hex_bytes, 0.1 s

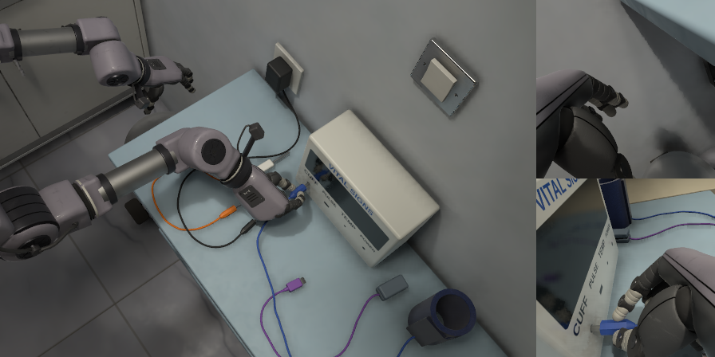R 140 979 412, 60 71 37, 44 10 -89, 1, tips 11 34 123, 21 54 124, 5 45 62, -12 43 55, -28 40 51. L -135 1121 703, 0 100 0, -79 0 -61, 96, tips 15 12 123, 26 -105 124, 5 -106 125, -16 -106 122, -40 -102 103. Camera 1855, 8 91 41, 100 -9 0

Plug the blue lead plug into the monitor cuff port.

7F78087FB800800800FFF800800800800800800800800800800800800800800800800800800800800800000800800800800800800800800800800800800800800800
